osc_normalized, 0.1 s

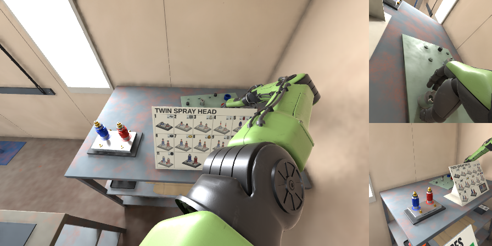R 247 -685 877, 0 0 -100, 99 13 0, 49, tips 15 15 124, 24 79 125, 7 79 125, -10 41 66. Base. Head -52 50. Camera 97 -61 1503, 40 -51 -77, -79 -61 0

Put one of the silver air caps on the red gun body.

[0.000, 0.000, 0.000, 0.000, 0.000, 0.000, 0.17, 0.000, 0.016, 0.000, 0.000, -0.016, 0.000, 0.000, -0.016, 0.000, 0.000, 0.000, 0.000, 0.000, 0.000, 0.000, 0.000, 0.000]
